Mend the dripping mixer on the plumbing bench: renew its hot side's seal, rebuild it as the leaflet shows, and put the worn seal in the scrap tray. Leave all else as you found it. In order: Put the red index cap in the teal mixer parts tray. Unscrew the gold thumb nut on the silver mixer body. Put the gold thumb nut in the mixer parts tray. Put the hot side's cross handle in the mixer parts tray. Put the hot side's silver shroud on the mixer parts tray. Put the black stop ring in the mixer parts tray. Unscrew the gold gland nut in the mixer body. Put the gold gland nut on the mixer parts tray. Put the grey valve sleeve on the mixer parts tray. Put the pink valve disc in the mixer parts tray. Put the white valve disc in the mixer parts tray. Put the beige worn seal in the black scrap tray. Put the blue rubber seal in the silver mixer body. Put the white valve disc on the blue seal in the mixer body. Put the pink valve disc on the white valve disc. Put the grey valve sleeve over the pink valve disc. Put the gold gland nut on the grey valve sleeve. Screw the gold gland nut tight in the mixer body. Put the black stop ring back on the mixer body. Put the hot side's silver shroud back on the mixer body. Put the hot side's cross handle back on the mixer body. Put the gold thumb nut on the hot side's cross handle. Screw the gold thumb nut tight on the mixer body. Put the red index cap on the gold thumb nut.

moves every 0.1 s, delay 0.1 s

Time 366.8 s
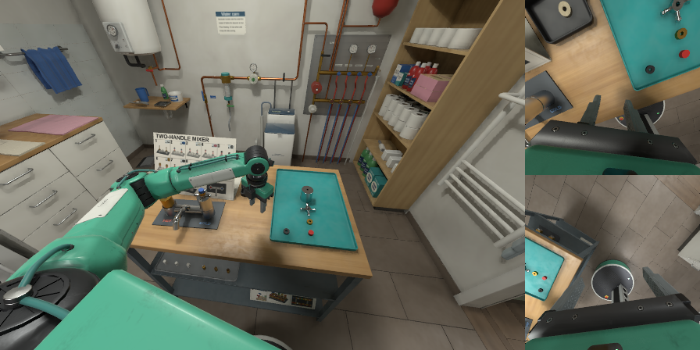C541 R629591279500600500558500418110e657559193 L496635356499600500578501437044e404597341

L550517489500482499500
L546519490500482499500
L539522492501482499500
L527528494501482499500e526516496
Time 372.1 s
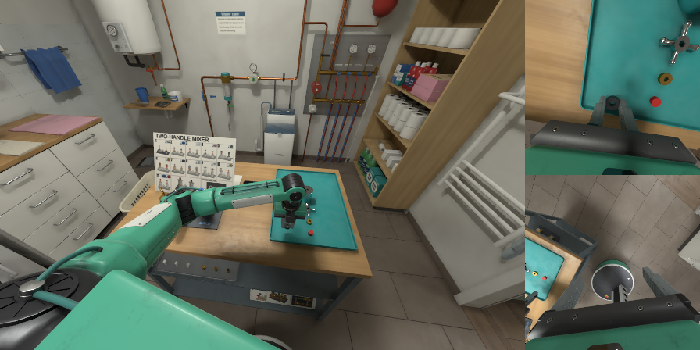C541 R629591279500600500558500418110e657559193 L523655351500600500600500493025e431614340

L485466502e489476511
L476470504e478472511
L464476507
L454480508
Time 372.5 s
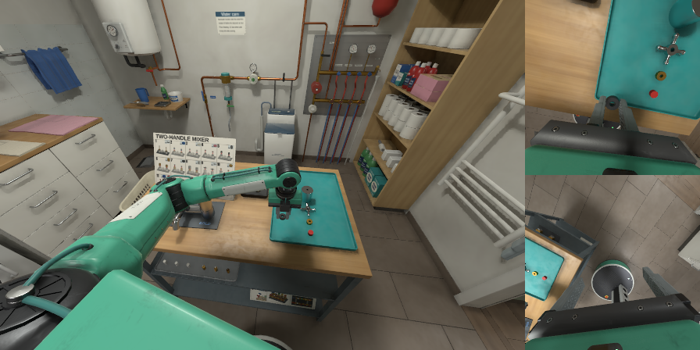C541 R629591279500600500558500418110e657559193 L515641352500600501600500492025e426604344

L449482510
L447483510
L447483510
L448483510e455481486
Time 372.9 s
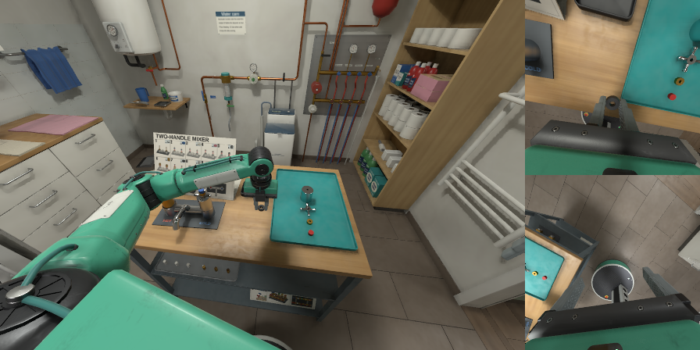C541 R629591279500600500558500418110e657559193 L494634357500600500600500492025e407599341

L448483510
L448482510
L447483510
L447484511
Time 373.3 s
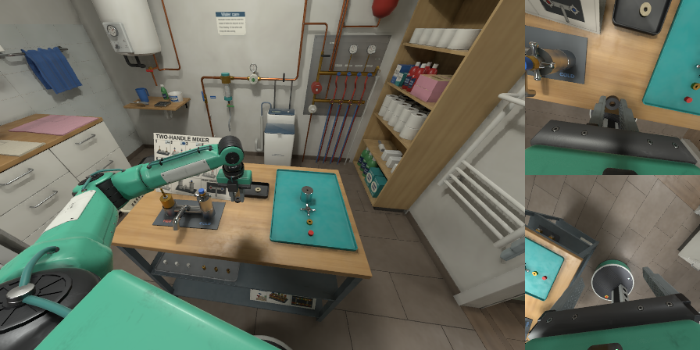C541 R629592279500600500558500418110e657559193 L472627361500600500600500492025e388591334

L447486510
L447488510
L446491510
L446494510
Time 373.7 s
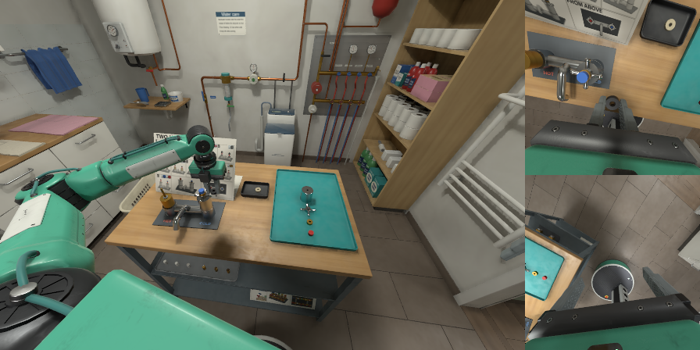C541 R629591279500600500558500418110e657559193 L450622366500600500600500492025e371583323

L448496510
L451499509
L453499509
L454499508
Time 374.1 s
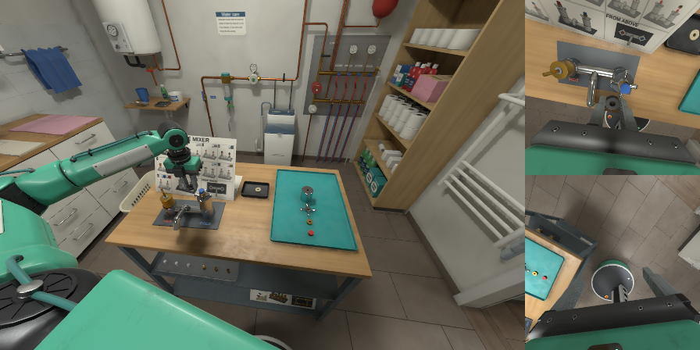C541 R629591279500600500558500418110e657559193 L428621370500600500600500492025e360575310

L455499508
L456499508
L457499508
L460499508
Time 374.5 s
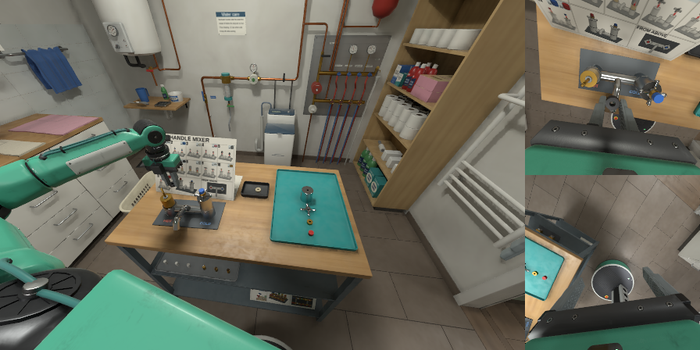C541 R629591279500600500558500418110e657559193 L409621374500600500600500492025e353569301

L467501507
L475504504
L484509502
L492512501
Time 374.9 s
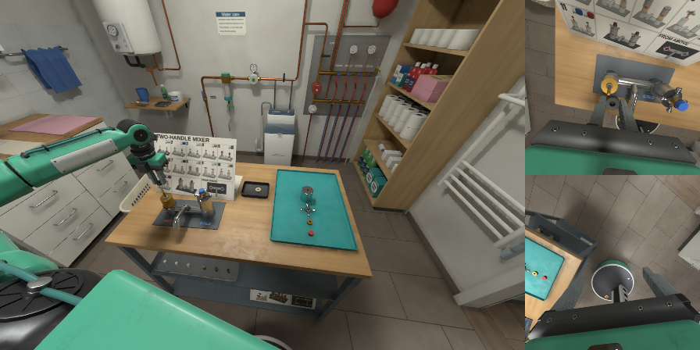C541 R629591279500600500558500418110e658559193 L396622377500600500600500492025e351565296

L497512500
L500509499
L500505499
L501503499
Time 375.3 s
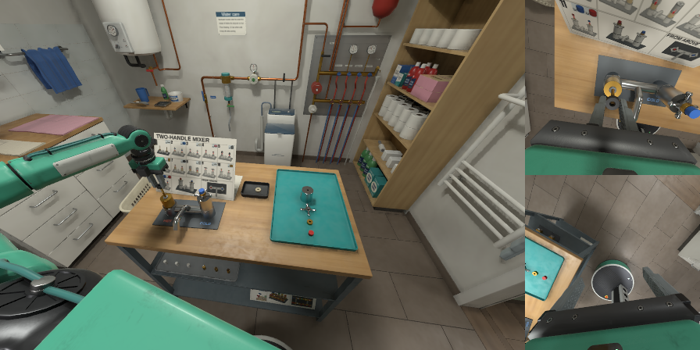C541 R629591279500600500558500418110e658559193 L394627377500600500600500492025e351565295

hold
hold
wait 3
L500499498
hold
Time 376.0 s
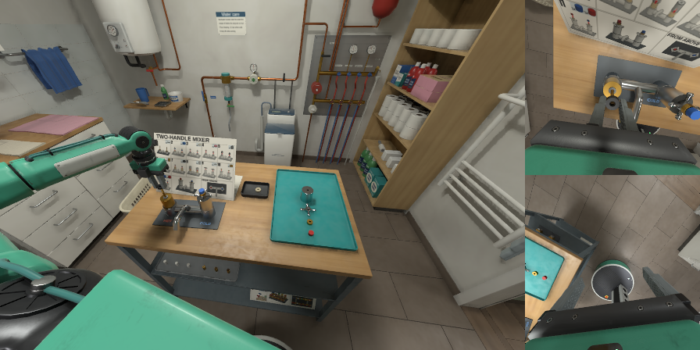C541 R629591279500600500558500418110e658559193 L395628377500600500600500492025e351565296

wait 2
L500500499
L500502499
L500503499
L500503499
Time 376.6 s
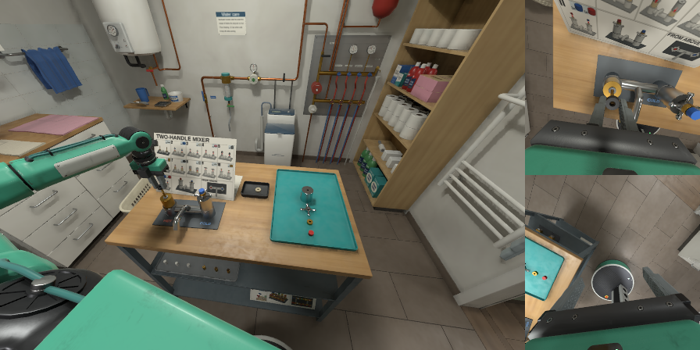C541 R629591279500600500558500418110e658559193 L395628377500600500600500493025e351565296

L500503499
L500503498
L500504498
L500504499
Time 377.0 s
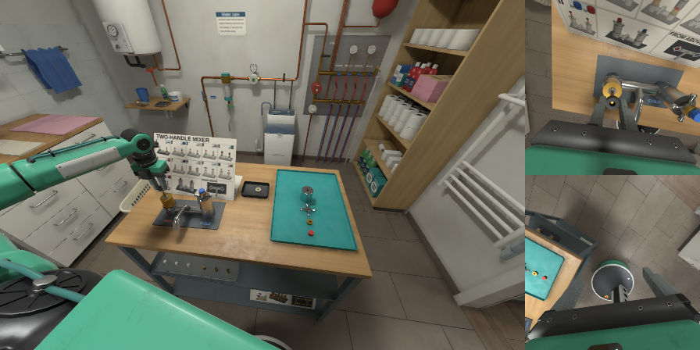C541 R629591279500600500558500418110e658559193 L395630377500600500600500493025e351566296

L500503499
L500502499
hold
hold
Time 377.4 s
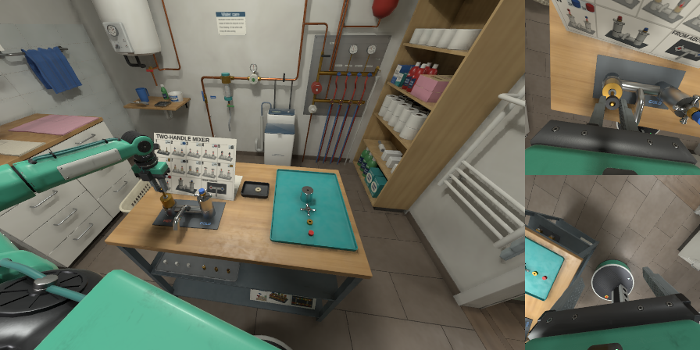C541 R629591279500600500558500418110e657559193 L395632377500600500600500492025e351566296

hold
L500502499
L500505499
L500507499
L500508499
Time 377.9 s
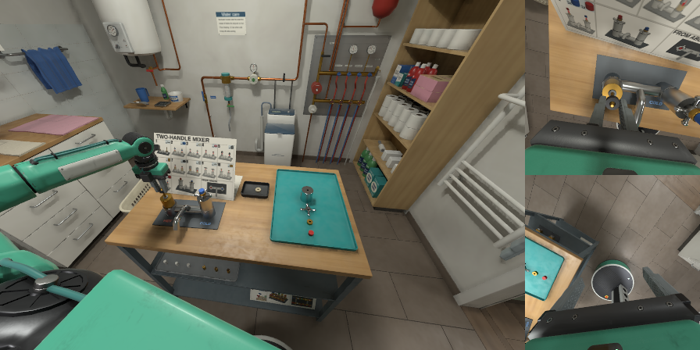C541 R629591279500600500558500418110e657559193 L395633377500600500600500492025e351566296

L500509499
L500509499
L500508499
L500507499
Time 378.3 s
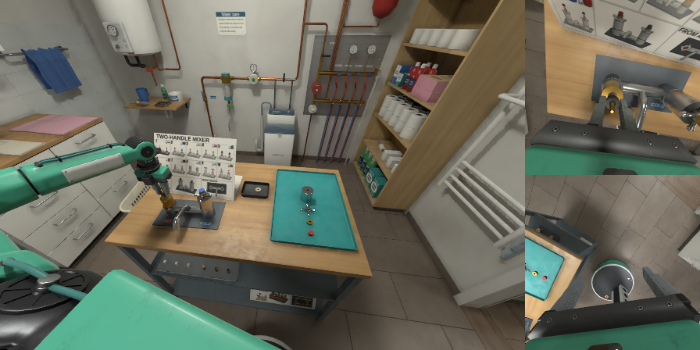C541 R629591279500600500558500418110e658559193 L395637377500600500600500492025e351567296

L500505499
L500503499
L500502499
L500502499
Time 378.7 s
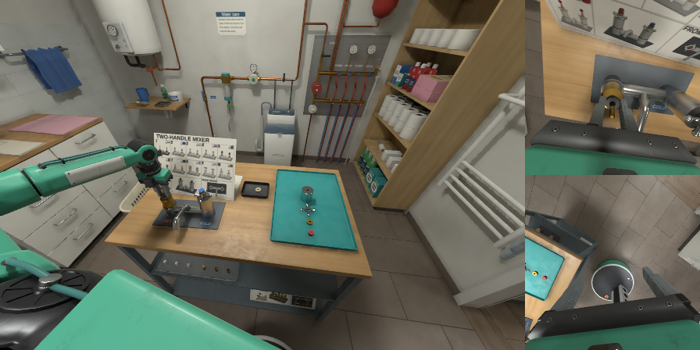C541 R629591279500600500558500418110e658559193 L395640377500600500600500492025e351568297

L500502499
L500502499
L500502499
L500502499
